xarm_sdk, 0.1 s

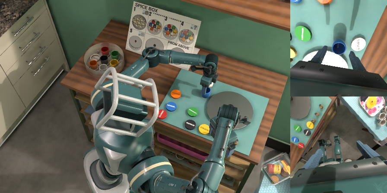R 351 -225 1132, 0 0 -100, 0 -100 0, 110. L 573 183 880, 0 0 -100, 82 57 0, 71. Base. Camera -147 -690 2348, 22 54 -81, 90 -43 -4
right.set_servo_cartesian([350.7, -225.3, 1131.9, 180.0, 0.0, -0.1])
right.set_gripper_position(850)
left.set_servo_cartesian([573.0, 183.3, 880.3, -179.9, 0.0, 124.5])
left.set_gripper_position(548)
base.move(0.0, 0.0, 0.0)

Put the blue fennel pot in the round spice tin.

left.set_servo_cartesian([573.9, 184.0, 868.4, -179.9, 0.0, 124.5])
left.set_gripper_position(503)
